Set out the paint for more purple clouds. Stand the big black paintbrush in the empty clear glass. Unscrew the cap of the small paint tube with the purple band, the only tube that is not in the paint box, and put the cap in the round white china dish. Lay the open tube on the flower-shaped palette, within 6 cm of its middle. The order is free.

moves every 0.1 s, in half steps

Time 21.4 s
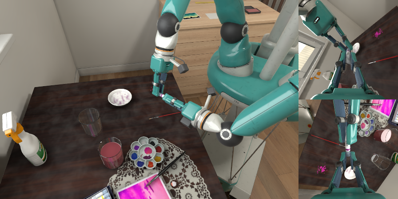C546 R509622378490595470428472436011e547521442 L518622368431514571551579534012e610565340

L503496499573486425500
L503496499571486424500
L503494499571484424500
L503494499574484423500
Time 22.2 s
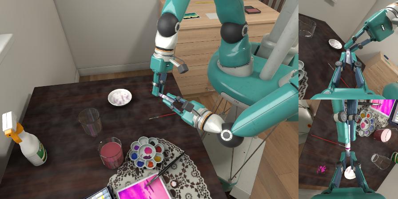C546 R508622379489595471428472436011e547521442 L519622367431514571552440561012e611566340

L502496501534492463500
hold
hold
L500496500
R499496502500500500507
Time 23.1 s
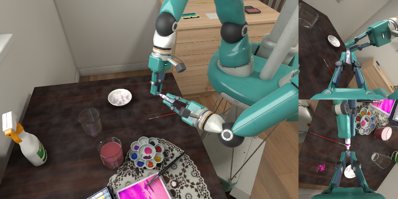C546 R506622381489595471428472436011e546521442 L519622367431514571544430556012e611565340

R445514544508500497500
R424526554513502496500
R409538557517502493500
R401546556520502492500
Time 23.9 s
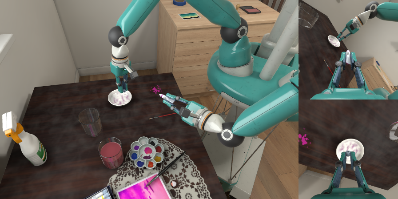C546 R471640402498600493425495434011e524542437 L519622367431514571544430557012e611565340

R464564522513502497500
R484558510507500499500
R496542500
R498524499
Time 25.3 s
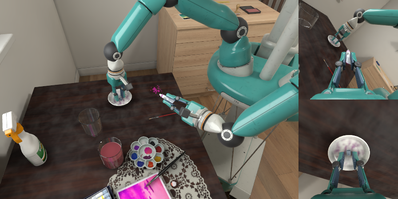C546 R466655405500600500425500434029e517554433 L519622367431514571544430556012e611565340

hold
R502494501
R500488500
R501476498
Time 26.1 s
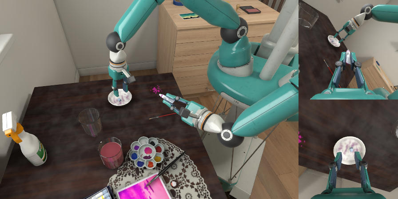C546 R470643402498600495425495434036e523544436 L519622367431514571544430556012e611565340

R583428459481498506500
R597434450481498506500
R605438447481498506500
R601444445481498506500
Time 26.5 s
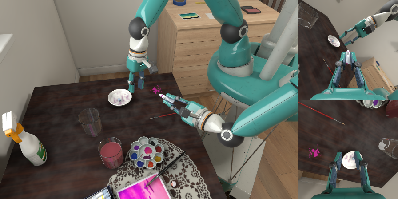C546 R490629392492598481426482435036e537528441 L519622367431514571544430556012e611565340

R593454439482498505500
R581466435485498504500
R568478440490498502500
R553484448
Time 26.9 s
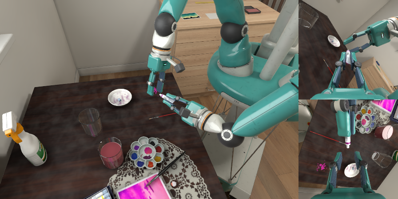C546 R508622380489595471428472436036e547521442 L519622367431514571544430556012e611565340

R537488461498500499500
R524492474
R513494488
R506496496
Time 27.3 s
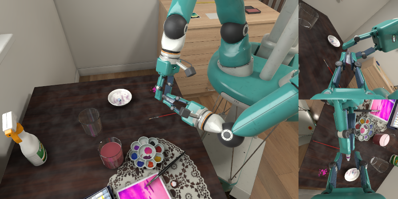C546 R513621373489595471428472436036e548520439 L519622367431514571544430556012e611565340

hold
hold
R500496500500500500475
hold
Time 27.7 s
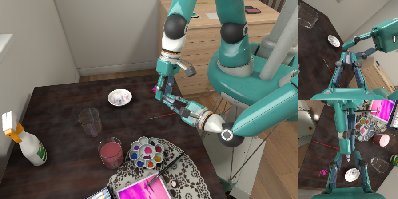C546 R514621373489595471428472436034e548520439 L519622367431514571544430556012e611565340

hold
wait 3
R501496503
hold
hold
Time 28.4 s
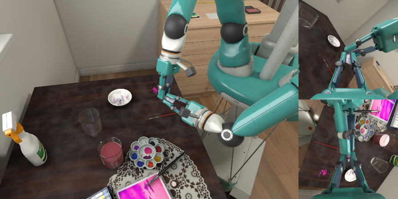C546 R514621373489595471428472436012e548520439 L519622367431514571544430556012e611565340

L500498500500500500520
hold
hold
L502496501
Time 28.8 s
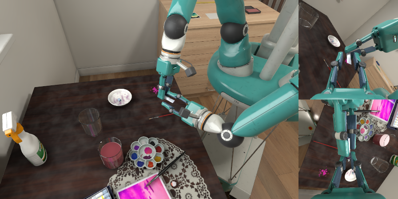C546 R514621373489595471428472436012e548520439 L519622367431514571544430556030e611566340

hold
hold
hold
R498498504 L503494499
R495498506 L510494494
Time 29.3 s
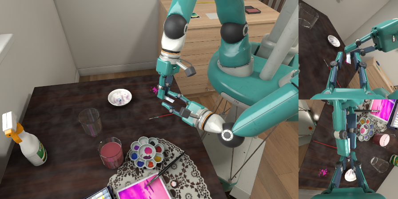C546 R513621373489595471428472436012e548520439 L519622367431514571544430556032e611565340

R486502511501508498500 L521490479
R476506513502518496500 L533486465
R470516494506532492500 L546476449
R470528465510546489500 L557468439
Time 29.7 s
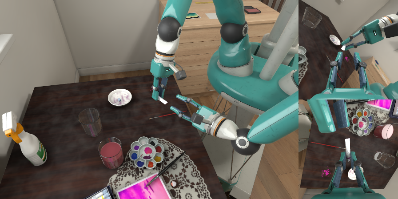C546 R508624373489596476417478450012e545522437 L527618358431514571544430557032e616562335

R473538433512556486500 L565456432
R478542409512564484500 L568450431
R482542402512566484500 L562452439
R483540404512562486500 L552458450
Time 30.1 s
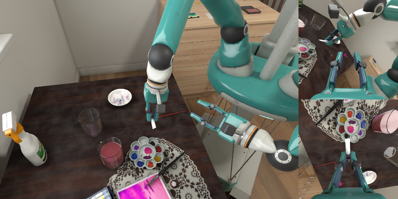C546 R503634354493599490401492492012e537535416 L541609344431514571544430557032e629555329

R486542417511558487500 L536470469
R487546431510552489500 L519482485
R492552454506542492500 L507492495
R495558473504532493500
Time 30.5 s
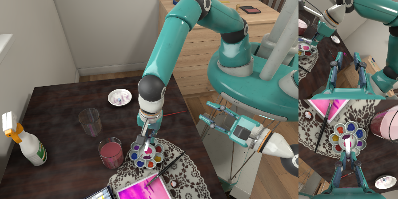C546 R501643342498600499403499524012e533552399 L545607341431514571544430556032e633553327

R498548490502520496500
R501534498 L501496503
R499516502
R498506504500500500500
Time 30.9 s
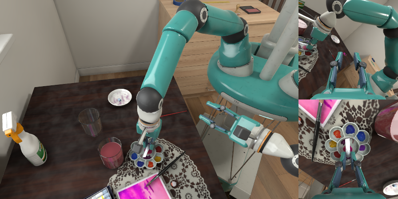C546 R501652340500600500405500532012e532559395 L545607341431514571544430556032e633553327

R499500502
hold
hold
R502496501499500502512
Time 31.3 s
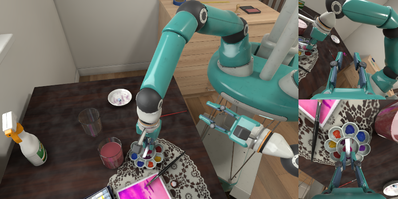C546 R501653340500600500405500533012e532559395 L545607341431514571544430556032e633553327

hold
hold
hold
hold
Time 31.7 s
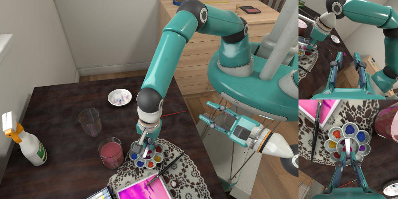C546 R501653340500600500405500533012e532559395 L545607341431514571544430556032e633553327

hold
hold
hold
hold
R499494502
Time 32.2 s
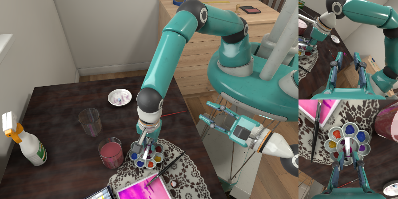C546 R501653340500600500405500533024e532559395 L545607341431514571544430556032e633553327

R500490500
R501478498500504500500
R504466496498508499500
R513456487497516501500
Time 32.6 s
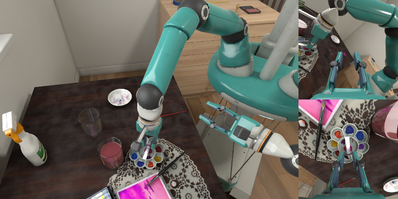C546 R501648340500600499407500537024e532557396 L545607341431514571544430556032e633553327

R525454472496528503500
R541466453496538504500
R552484436494544504500
R554498436494542504500
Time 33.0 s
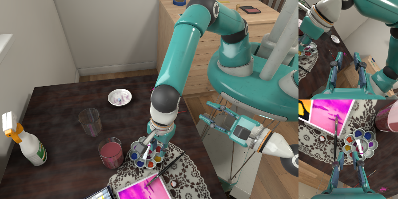C546 R510643328497600496421500562024e538554392 L545607341431514571544430556032e633553327

R548502444494536504500
R533502461495524502500
R517498479497514501500
R508496493
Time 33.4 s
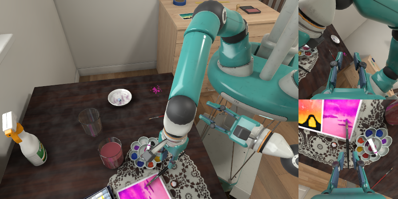C546 R517644321494600494432500574024e542556386 L545607341431514571544430556032e633553327

R503496499
hold
hold
R499504502
R502514501
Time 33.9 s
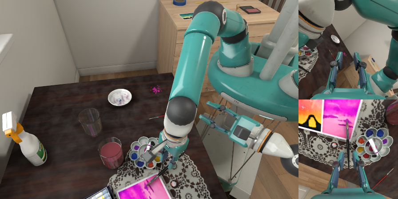C546 R517645321494600494432500573024e543557386 L545607341431514571544430556032e633553327

R500532500
R498542499
R498542499
R499532497
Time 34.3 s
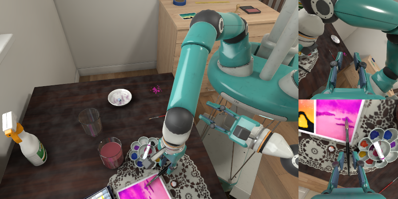C546 R516654321494600494432500573024e542562384 L545607341431514571544430556032e633553327

R500520500
R502508501
R502500501
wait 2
R499496502500500500476
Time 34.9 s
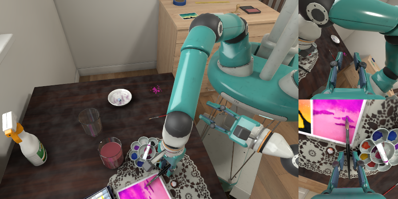C546 R516656320494600494432500573024e541564383 L545607341431514571544430556032e633553327

hold
hold
hold
hold
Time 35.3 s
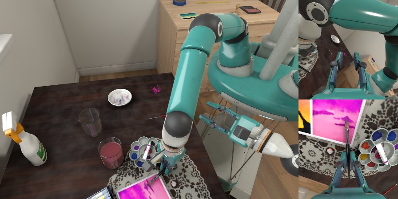C546 R516656320494600494432500573009e541564383 L545607341431514571544430556032e633553327

hold
hold
R500492500
R497484496
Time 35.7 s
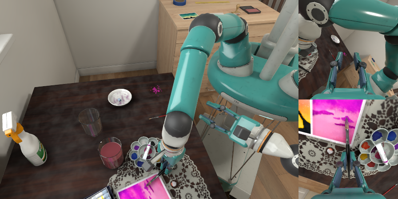C546 R516656320494600494432500573008e541564383 L545607341431514571544430556032e633553327

R494470490497498501500
R487454487495496502500
R475430483490492506500
R463412484482488509500
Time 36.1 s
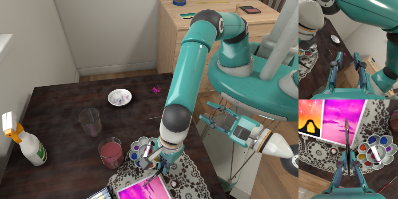C546 R513647317492599490430502571008e542561384 L545607341431514571544430556032e633553327

R451404496474482512500
R439402510471478514500
R431398522468476515500
R429400530468476515500
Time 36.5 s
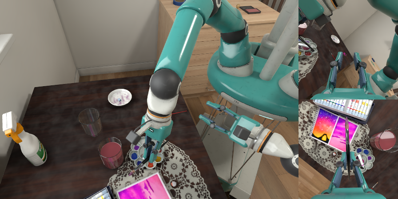C546 R500627318486594468419508558008e538547397 L545607341431514571544430556032e633553327

R425412534468476515500
R424428536468476515500
R420450539471478514500
R418466544473480513500
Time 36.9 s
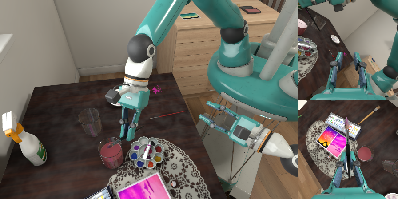C546 R484612326484582445410510541008e533540412 L545607341431514571544430556032e633553327

R416478548473480513500
R414486551473480513500
R413488553473478513500
R411486554471478514500
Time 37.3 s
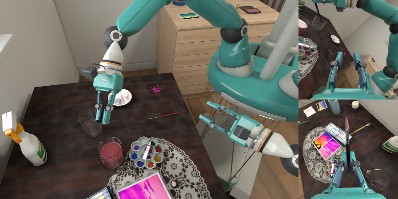C546 R465609336487568428404508526008e525545421 L545607341431514571544430556032e633553327

R411484554470478516500
R414484551471480514500
R430486541477484511500
R452490530483488507500
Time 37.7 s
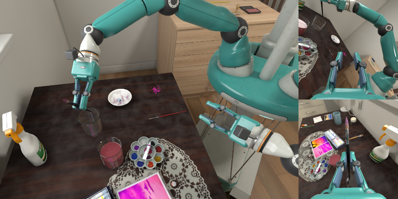C546 R447606347492551414401502510008e515560426 L545607341431514571544430556032e633553327

R474492516491492504500
R489494508496496504500
hold
hold
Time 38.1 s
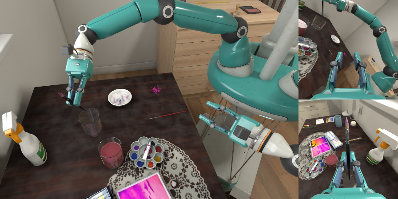C546 R443606349494547412400500506008e513567426 L545607341431514571544430556032e633553327

hold
R502502501
R503514504
R502538510
